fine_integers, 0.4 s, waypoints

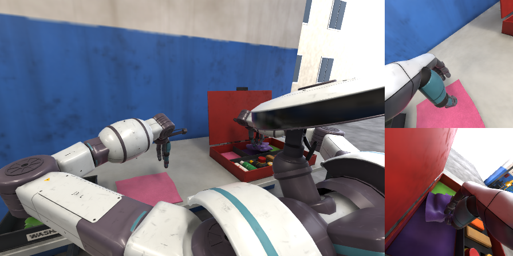R 861 -572 905, 0 -13 -99, 0 -99 13, 3, tips 17 41 153, 30 62 154, 6 66 155. L 785 115 932, 0 -4 -100, -100 6 0, 65, tips 21 -15 154, 30 -101 155, 6 -100 155. Base. Camera -59 343 1361, 87 -40 -28, -41 -91 2
86055,-57196,90471,30065,15,-17,276,1691,4081,15319,2976,6235,15373,635,6558,15482,78543,11481,93228,21366,-22683,396,6538,2109,-1476,15355,2994,-10059,15484,576,-10049,15473,0,0,0

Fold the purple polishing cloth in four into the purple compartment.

86015,-54517,89318,30209,33,-38,0,2307,5737,14863,2936,5547,15089,641,5969,15208,78506,11464,93217,21363,-22673,362,6529,2119,-1417,15337,2997,-10110,15487,580,-10062,15474,-22,4,-1
